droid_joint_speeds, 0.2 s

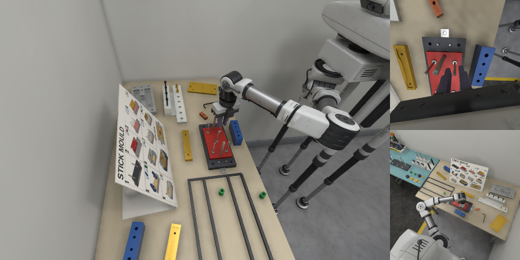R joints -63 102 85 118 77 89 21, 665 21 947, 0 0 -100, -97 -25 0, 18. Torso joints 614. Base. Camera 924 589 1564, -15 -65 -74, -98 17 5

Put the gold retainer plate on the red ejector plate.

[0.00, 0.10, -0.15, -0.05, -0.16, 0.10, 0.01, 0.83, 0.000, 0.000, 0.000, 0.00]
